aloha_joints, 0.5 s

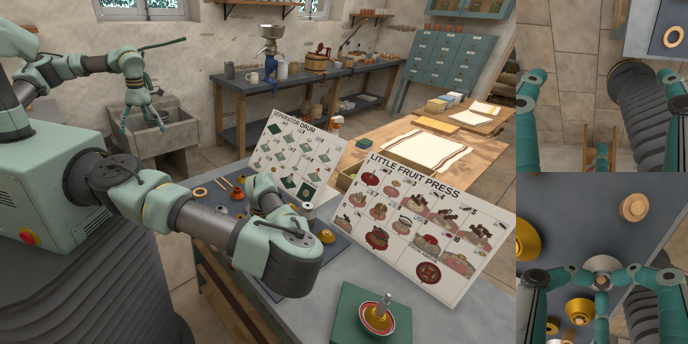R joints 104 103 -121 132 -133 95 45, 240 -462 902, 0 0 -100, -75 66 0, 22, tips 0 -19 132, 17 10 131, -17 10 131. L joints 107 24 -90 94 -114 118 -60, 496 90 1125, 0 0 -100, 0 -100 0, 142, tips 0 82 147, 71 -41 147, -71 -41 147. Torso joints 402. Base. Camera -293 -593 1550, 81 22 -55, 28 -96 4
[1.864, 0.427, -1.569, 1.632, -1.994, 2.064, -1.047, 1.00, 0.000, 0.082, 0.147, 0.071, -0.041, 0.147, -0.071, -0.041, 0.147, 1.822, 1.798, -2.116, 2.312, -2.323, 1.657, 0.779, 0.16, 0.000, -0.019, 0.132, 0.017, 0.010, 0.131, -0.017, 0.010, 0.131, 0.402, 0.000, 0.000, 0.000]

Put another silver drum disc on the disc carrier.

[1.864, 0.427, -1.569, 1.633, -1.994, 2.064, -1.047, 1.00, 0.000, 0.082, 0.147, 0.071, -0.041, 0.147, -0.071, -0.041, 0.147, 1.759, 1.903, -1.655, 2.255, -2.263, 2.069, 0.312, 0.05, 0.000, -0.012, 0.128, 0.007, 0.004, 0.126, -0.008, 0.005, 0.126, 0.402, 0.000, 0.000, 0.000]
